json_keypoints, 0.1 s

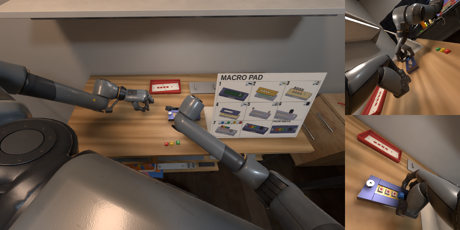R 510 101 28, 0 0 -100, 99 14 0, 13, tips 18 25 108, 26 67 109, 6 44 75, -13 40 66. L 450 287 58, 19 -36 -91, -43 81 -41, 0, tips 34 -48 86, 23 -37 119, 6 -44 75, -13 -40 67. Head 22 56. Camera 116 27 597, 52 21 -83, 37 -93 0
{"right": {"points": [509.6, 101.3, 148.3, 493.6, 98.8, 28.2, 526.7, 103.4, 28.4], "thumb": [17.5, 25.4, 107.6], "index": [25.8, 67.0, 108.6], "middle": [5.6, 43.7, 74.6], "ring": [-13.1, 40.5, 66.5]}, "left": {"points": [426.9, 329.6, 168.0, 445.3, 294.6, 54.3, 454.0, 278.5, 62.4], "thumb": [34.5, -47.8, 86.2], "index": [22.6, -36.7, 119.2], "middle": [5.6, -43.6, 75.1], "ring": [-13.1, -40.0, 66.9]}, "head": [0.382, 0.978]}

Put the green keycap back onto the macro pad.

{"right": {"points": [507.5, 101.7, 157.1, 491.0, 99.0, 37.1, 525.1, 103.8, 37.2], "thumb": [17.5, 24.6, 107.7], "index": [25.8, 68.0, 108.6], "middle": [5.6, 43.7, 74.8], "ring": [-13.3, 40.4, 66.0]}, "left": {"thumb": [25.6, -45.8, 81.5], "index": [23.6, -46.6, 124.2], "middle": [5.6, -43.8, 75.2], "ring": [-13.0, -40.0, 66.8]}}
